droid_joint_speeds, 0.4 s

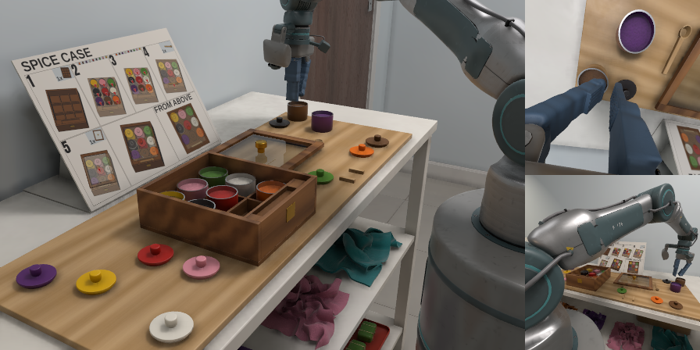R joints 20 59 49 4 75 -34, 720 -239 884, -2 7 -100, -22 97 7, 13. Torso joints 107. Base. Camera -175 806 1270, 63 -66 -41, -72 -69 0

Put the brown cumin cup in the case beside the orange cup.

[0.00, 0.10, 0.03, 0.00, -0.13, -0.01, 0.86, 0.000, 0.000, 0.000, 0.000]
